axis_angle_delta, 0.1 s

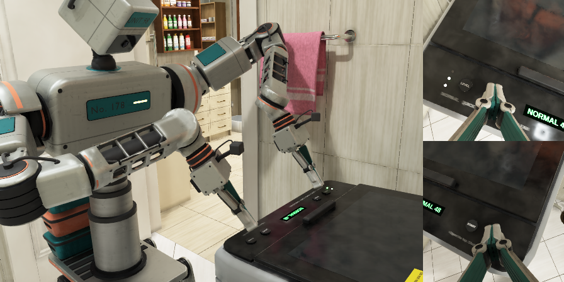R 608 24 908, 46 32 -83, 58 -82 0, 0. L 608 326 911, 52 10 -85, 19 -98 0, 0. Camera 1097 -577 1325, -68 68 -27, 71 70 -4

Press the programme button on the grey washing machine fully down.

right position: -0.3 -0.3 1.2; rotation: -0.11 0.99 0.11 0.1; gripper: 0.0
left position: 0.2 0.0 -2.4; rotation: -0.29 -0.88 -0.38 0.2
